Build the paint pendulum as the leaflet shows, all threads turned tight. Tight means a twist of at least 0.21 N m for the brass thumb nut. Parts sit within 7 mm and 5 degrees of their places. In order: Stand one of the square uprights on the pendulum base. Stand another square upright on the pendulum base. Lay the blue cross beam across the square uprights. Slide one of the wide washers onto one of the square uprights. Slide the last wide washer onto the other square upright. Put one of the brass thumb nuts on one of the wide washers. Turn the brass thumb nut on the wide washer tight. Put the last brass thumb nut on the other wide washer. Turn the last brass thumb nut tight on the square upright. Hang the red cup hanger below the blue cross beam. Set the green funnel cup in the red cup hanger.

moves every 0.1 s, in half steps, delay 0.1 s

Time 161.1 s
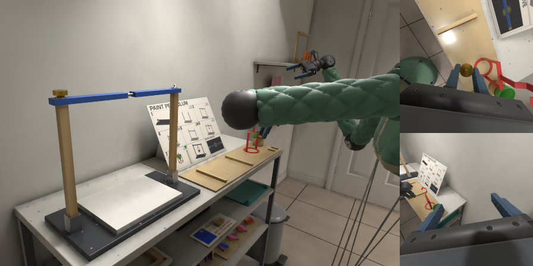C517 R635515636406534498485464592110e742606613 L578585541470595508475484595029e535533428

L445438432515488506500
L443436431513486506500
L444438429512486503500
L444438429512488503500e505472406
L444438429508488502500e508470411
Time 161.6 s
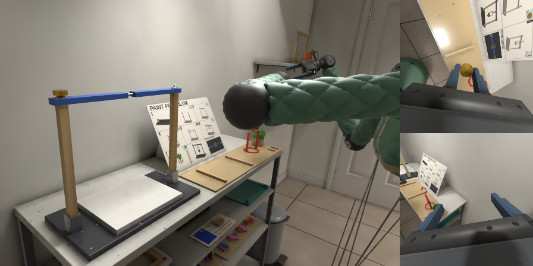C517 R635515637406534498485464592110e742606613 L563569523464592517465470589029e533526401

L445438432506488502500e510472415
L439438432504486501500e513470420
L437440438502488499500e515472429
L434440443502488499500e515476434
L429440445502486499500e516476440
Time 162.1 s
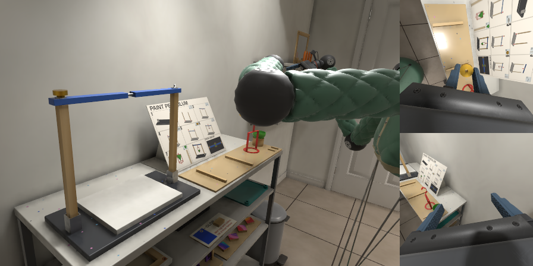C517 R635515637406534498485464592110e742607613 L544551504462591517454466582029e538515372

L426442447501486498500
L421440450501488496500
L422442452502488494500
L424444454500488492500
L426444453499488489500
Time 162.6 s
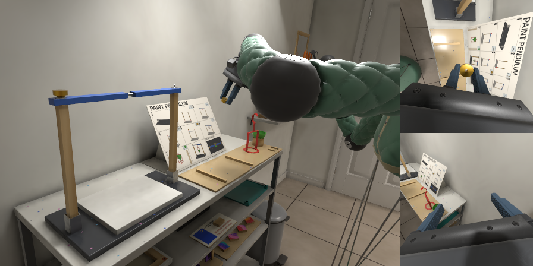C517 R635515637406534498485464592110e742607613 L525538492464592513444467576029e541510361

L426444453498488485500e506478485
L426444453497488482500e503474497
Re498498501 L426442453495486482500
L429444452496486480500
L427440451496488478500
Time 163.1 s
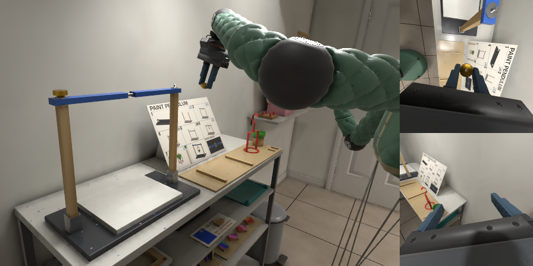C517 R635515637406534498485464592110e742607613 L505523480478597507431479570029e543504357

L429448450494488477500
L430448454494486479500e491462529
L439466461493488481500e495454524
L453486467496492486500e496458520
L473504479498494493500e499478510
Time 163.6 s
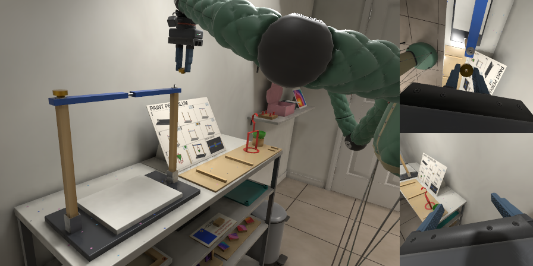C517 R635515637406534498485464592110e742607612 L487512469498600501422498562029e543495360

L493512489499498498500e498498508
L501512496
L501506498500500500500
hold
hold
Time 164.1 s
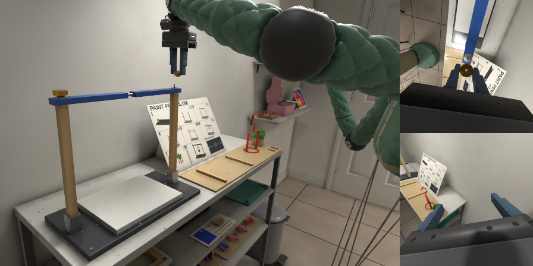C517 R635515637406534498485464592110e742607612 L484515467500600500421500561029e543492360

hold
hold
hold
L504498499
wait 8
L501498496497500503500
L498500493494500507500
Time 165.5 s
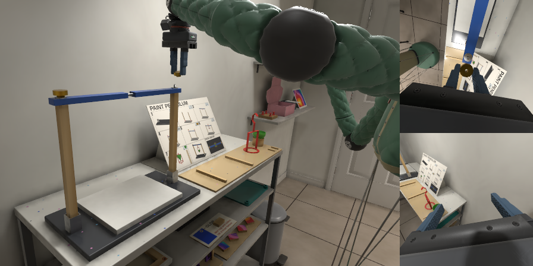C517 R635515637406534498485464592110e742607612 L484515467500600500421500561029e543492359

L495502490486500511500
L493506488481500513500e496476520
L493512488479500515500e499464518
L493512488483500516500e497476518
L498512491489500509500e495492515
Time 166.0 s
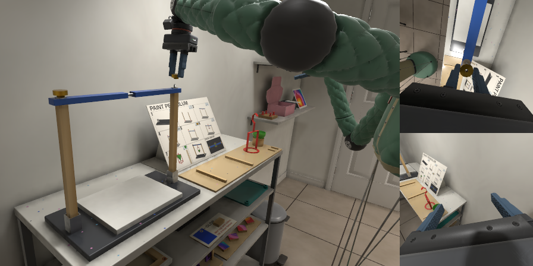C517 R635515637406534498485464592110e742607612 L482518465489598485421500561029e544486361

L502512494
L501506498
L501502498
hold
hold
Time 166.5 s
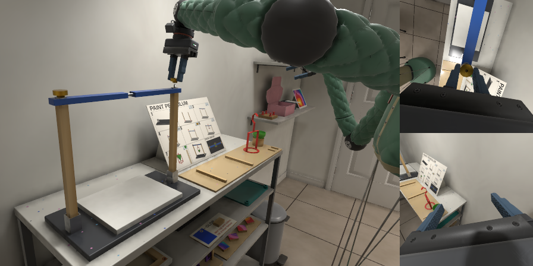C517 R635515637406534498485464592110e742607613 L482520464487597482420500561029e544486361

L503498497
L501502496
L501506498
L501508498
L502510499
L503508497
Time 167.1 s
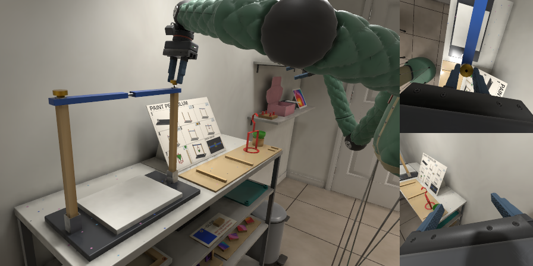C517 R635515637406534498485464592110e742607612 L482522464487597482420500561029e544487361

L503506497
L503502497
hold
L501502498
hold
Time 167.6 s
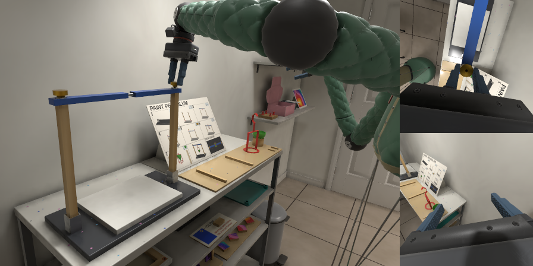C517 R635515637406534498485464592110e742607612 L482523464486597482421500561029e543488361

hold
L501498496
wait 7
L501498496500500500510
L501498496500500500509
hold
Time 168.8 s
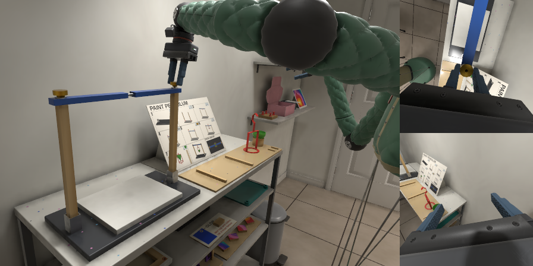C517 R635515637406534498485464592110e742607613 L482523464487597482421500561029e544488361

hold
L502496499
L502498499502500499500
L502502499507500496500
L503502497514500489500
L503500497519500485500
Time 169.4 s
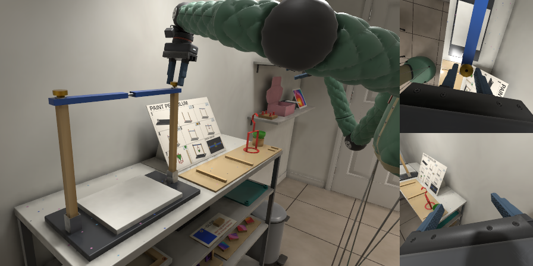C517 R635515637406534498485464592110e742607613 L482524464488598484421500561038e544488360

L501498496521500485500
L501500498518500489500
L502498499511500493500
L502498499506500495500
hold
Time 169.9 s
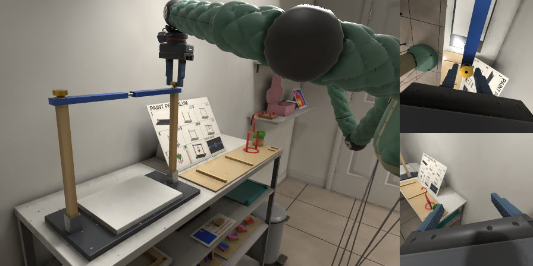C517 R635515636406534498485464592110e742607613 L482524464499600499421500561038e545492356

hold
L502496499500500500478
hold
L501498496
hold
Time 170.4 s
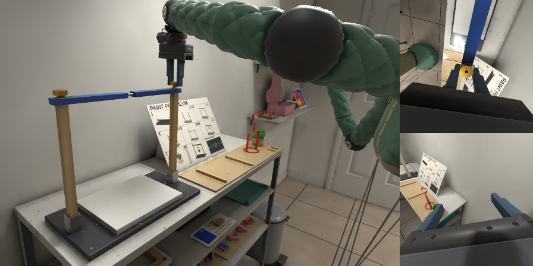C517 R635515637406534498485464592110e742607612 L482524464500600500421500561029e545492356

hold
hold
L502498499500546500500
L502498499500590500500
L502498499500608500500e494504513
L501498496500610500500
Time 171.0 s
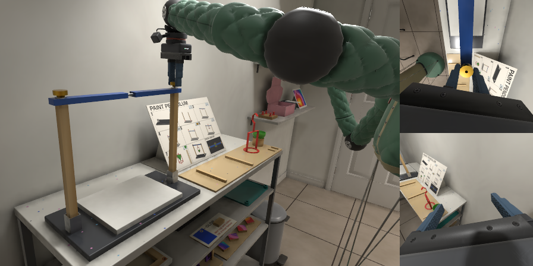C517 R635515637406534498485464592110e742607613 L482524464500600500453500588029e544493356

L501498496500610500500
L502498499500608500500
L502498499500608500500e494504513
L502498499500608500500
L501498496500612500500
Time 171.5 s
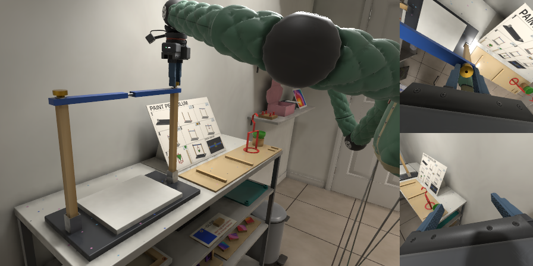C517 R635515637406534498485464592110e742607613 L482524464500600500541500591029e544494357

L501498498500610500500
L502498499500610500500e495504511
L503498497500610500500
L503498497500608500500
L502498499500608500500
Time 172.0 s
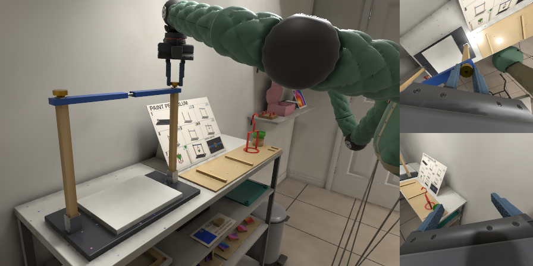C517 R635515636406534498485464592110e742607612 L482524464500600500600500501029e544496357

L502498499500610500500e494506513
L502500499500610500500
L502500499500612500500
L502500499500610500500e494504513
L502500499500610500500
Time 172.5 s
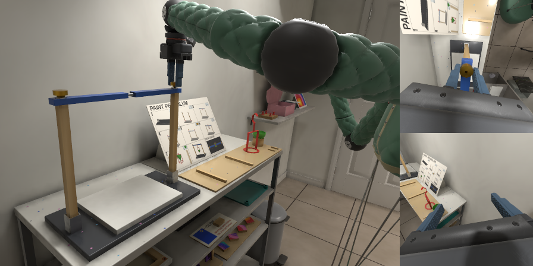C517 R635515637406534498485464592110e742607613 L482524464500600500561500421029e544497357

L502500499500610500500
L502500499500610500500
L502500499500612500500
L502500499500610500500e494502513
L502500499500602500500
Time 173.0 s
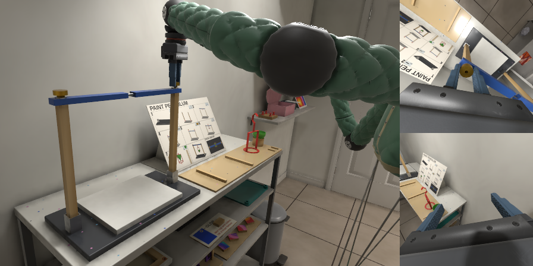C517 R635515637406534498485464592110e742607613 L482524464500600500455500411029e544498357

L503500497500566500500
L501500496500524500500
hold
hold
L502500499500500500510
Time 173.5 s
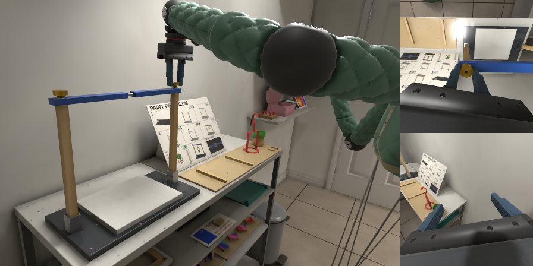C517 R635515637406534498485464592110e742607612 L482524464500600500424500435029e544498357

L502500499500500500509
hold
L501500496500498500500
L501496496500490500500
L503496497500454500500
L502496499500414500500
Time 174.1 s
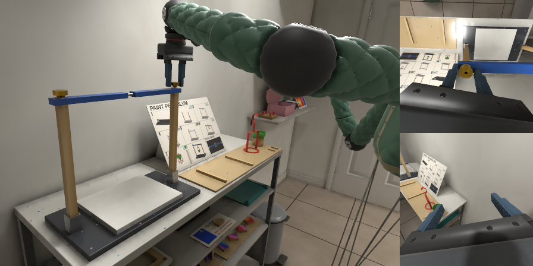C517 R635515637406534498485464592110e742607613 L482524464500600500428500431038e544499357

L502496499500394500500e497494510
L502496499500390500500
L501496498502388501500
L501498498502390501500
L501498496500390500500
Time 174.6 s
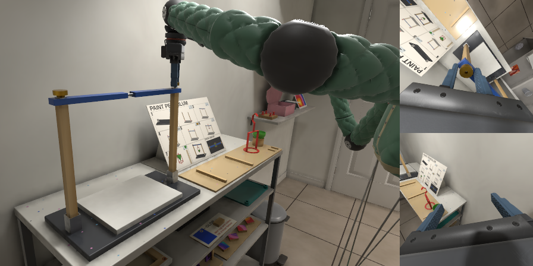C517 R635515637406534498485464592110e742607613 L482524464500600500508500400038e544497357

L503498497500392500500e494498513
L502498499500390500500
L502498499500390500500
L502498499500388500500e497492510
L501498498500390500500
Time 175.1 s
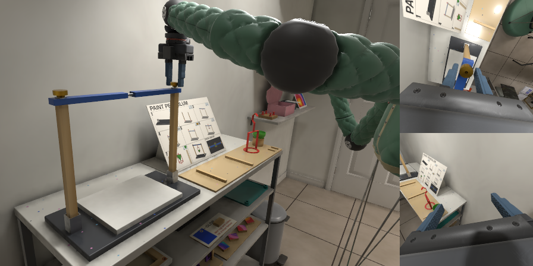C517 R635515637406534498485464592110e742607612 L482524464500600500589500455038e544497357

L501496496500392500500
L503498497500388500500
L503496497500390500500
L502496499500392500500e498496508
L502498499500390500500
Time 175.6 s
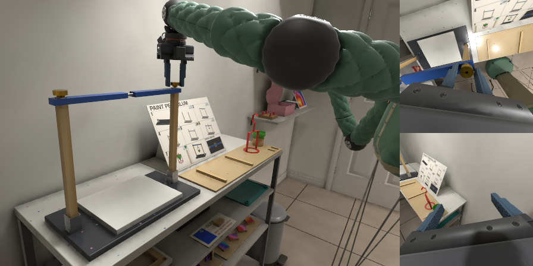C517 R635515637406534498485464592110e742607613 L482524464500600500585500553038e544496357

L502498499499390502500
L501498498499392502500
L501496498500388500500e497492510
L502496499502390501500
L503496497500390500500
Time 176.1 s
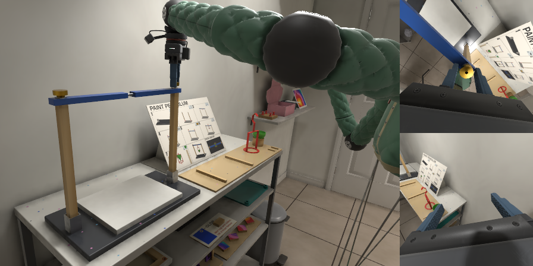C517 R635515637406534498485464592110e742607612 L482524464500600500488500599038e545493356

L503498497500392500500
L501498498500390500500
L501498498500390500500e497494510
L502498499500400500500
L503496497500436500500
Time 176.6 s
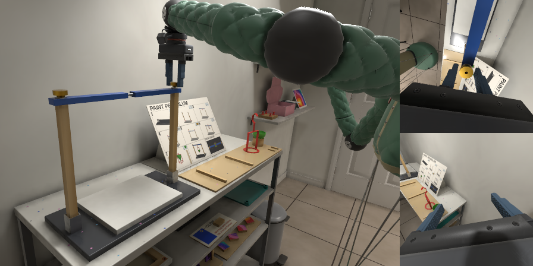C517 R635515637406534498485464592110e742607612 L482525464500600500414500551038e545493356

L502496499500476500500
hold
L501498498500500500478
hold
L503498497
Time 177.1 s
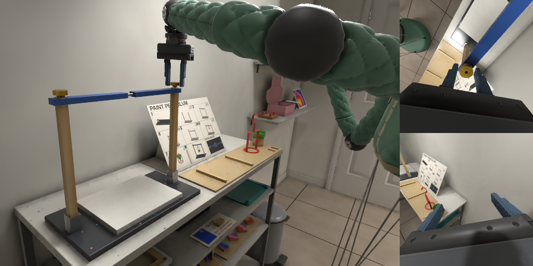C517 R635515637406534498485464592110e742607613 L482524464500600500403500524038e545492356

hold
hold
hold
L502496499500508500500
L502496499500546500500
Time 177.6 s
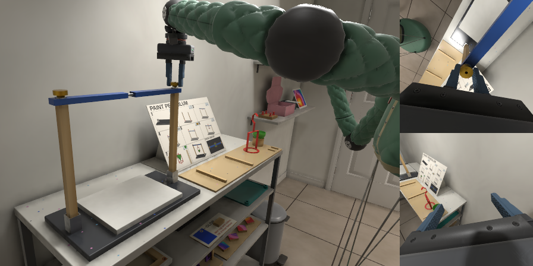C517 R635515637406534498485464592110e742607613 L482524464500600500403500525028e545492356

L502498499500586500500
L502498499500606500500e495506511
L502498499500612500500
L502498499500610500500
L502498499500608500500
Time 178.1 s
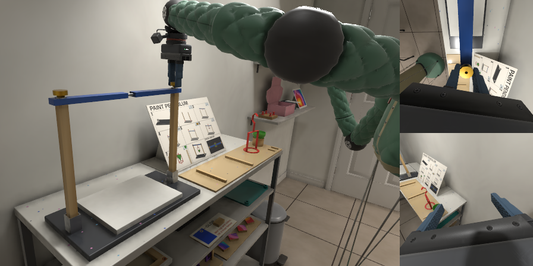C517 R635515636406534498485464592110e742607613 L482524464500600500454500589028e544494356

L502498499500610500500e495506511
L503498497500606500500
L503498497500578500500
L501498498500554500500
L501498498500540500500
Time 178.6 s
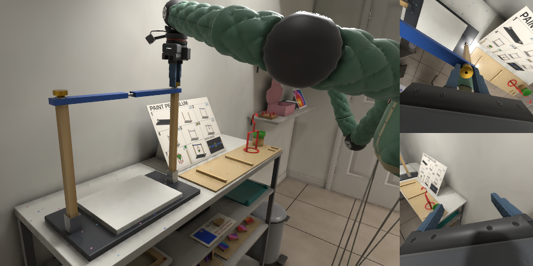C517 R635515637406534498485464592110e742607613 L482524464500600500534500594028e544495356

L502498499500536500500
L503498497500536500500
L503498497500540500500
L501498496500566500500e494496515
L501498498500594500500
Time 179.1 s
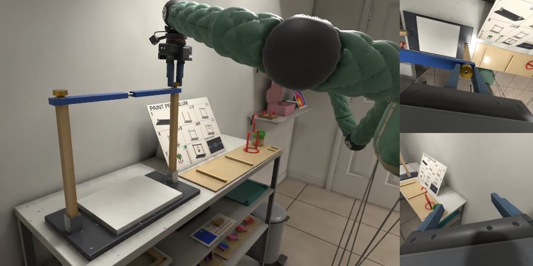C517 R635515637406534498485464592110e742607613 L482524464500600500566500575028e544496356

L502498499500608500500
L502498499500610500500
L502498499500610500500
L501498496500610500500e494504513
L501498496500610500500
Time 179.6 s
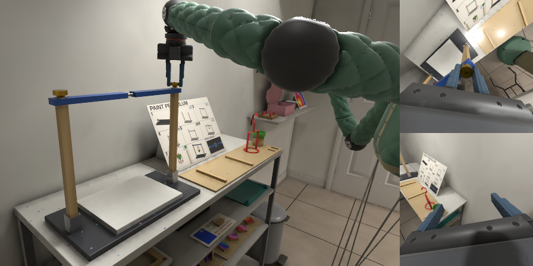C517 R635515637406534498485464592110e742607613 L482525464500600500598500480028e544496357

L503498497500610500500
L502498499500608500500
L501498498500612500500e494502513
L501498498500612500500
L503498497500610500500
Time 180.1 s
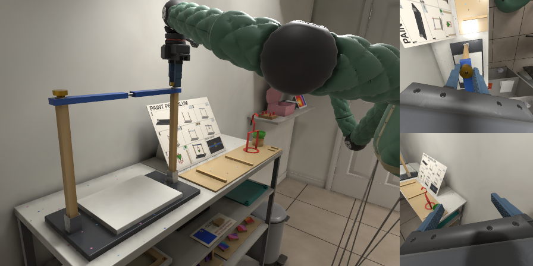C517 R635515637406534498485464592110e742607612 L482525464500600500534500406028e544497357

L503498497500610500500
L501498498500608500500
L501498498500608500500e494500515
L502498499500604500500
L502498499500564500500
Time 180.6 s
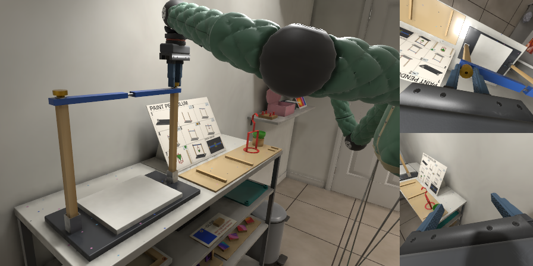C517 R635515637406534498485464592110e742607612 L482525464500600500445500416028e544498357

L502498499500526500500
hold
hold
L502498499500500500510
hold
hold
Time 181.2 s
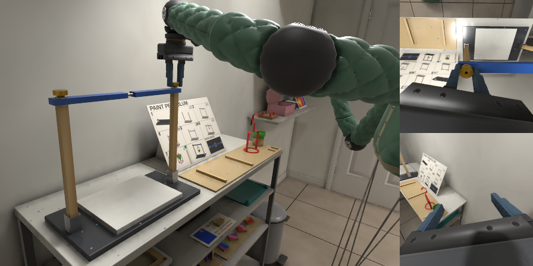C517 R635515636406534498485464592110e742607612 L482525464500600500423500436028e543498357

hold
L503498497500492500500
L503496497500454500500
L501496496502414501500
L501496498502394501500e498494508
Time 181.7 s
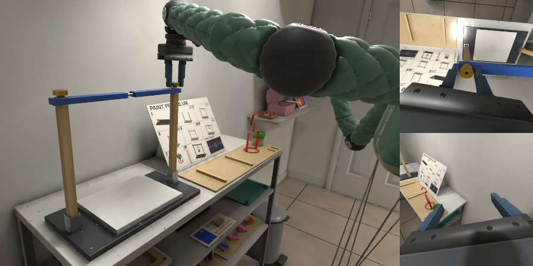C517 R635515637406534498485464592110e742607612 L482525464500600500440500420038e544499357

L501498498500390500500
L502496499500390500500
L502498499500390500500
L501498496500390500500
L501498496500392500500
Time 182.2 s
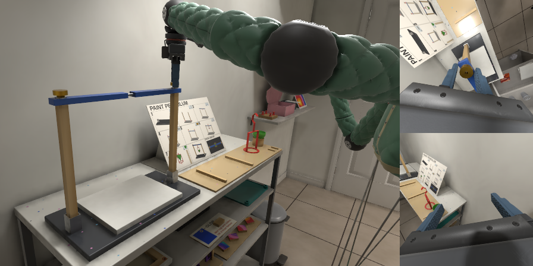C517 R635515637406534498485464592110e742607613 L482525464500600500537500407038e544498357

L503498497500390500500e498492508
L502498499500390500500
L502496499500390500500
L502496499500390500500
L502496499502390501500
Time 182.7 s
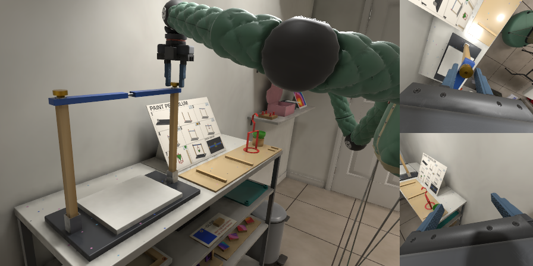C517 R635515637406534498485464592110e742607613 L482525464500600500599500484038e544496357

L502498499502392501500e498494508
L501498496500392500500
L501496496500392500500
L502498499500390500500
L502498499500388500500
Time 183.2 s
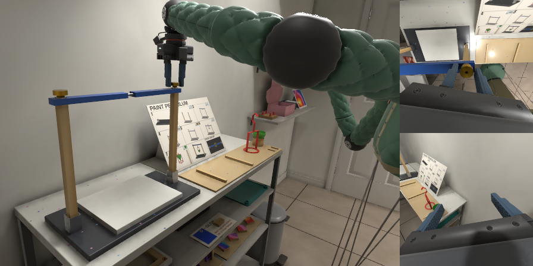C517 R635515637406534498485464592110e742607613 L482525464500600500566500575038e544495356

L502498499500388500500
L501496498500392500500e497490510
L501496498500392500500
L503496497500390500500
L503498497500390500500
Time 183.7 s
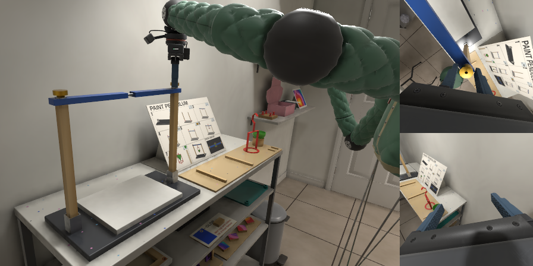C517 R635515637406534498485464592110e742607612 L482525464500600500468500595038e545493356

L501498498500392500500
L501498498500388500500e497492512
L502498499500398500500
L503496497500434500500
L502496499
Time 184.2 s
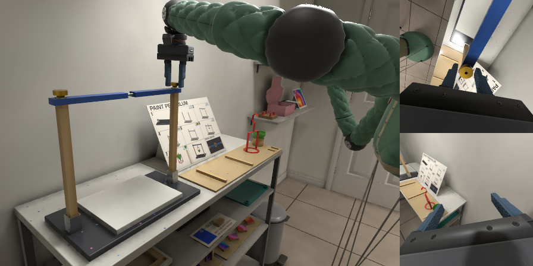C517 R635515637406534498485464592110e742607613 L482525464500600500406500534038e545492356

hold
L502496499500500500477
hold
hold
hold
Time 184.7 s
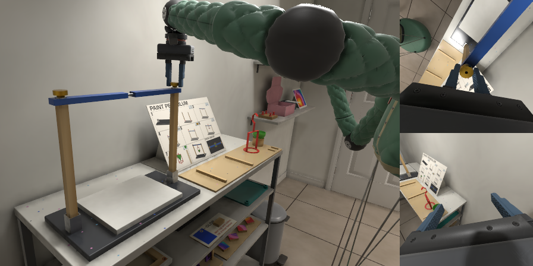C517 R635515637406534498485464592110e742607613 L482525464500600500403500524027e545492356

L503498497500508500500
L503498497500546500500
L501498498500588500500
L501498498500606500500
L502498499500608500500e495504511
